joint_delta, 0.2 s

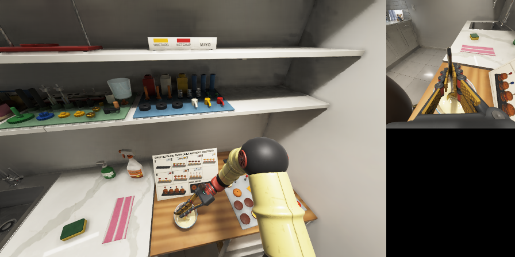R joints -1 13 36 109 58 75 20, 365 232 130, -39 82 -42, 90 43 0, 9. Torso joints 256. Base. Camera 65 187 866, 82 -3 -57, -4 -100 0

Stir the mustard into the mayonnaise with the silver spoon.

R474499500499521492506491 B500500500
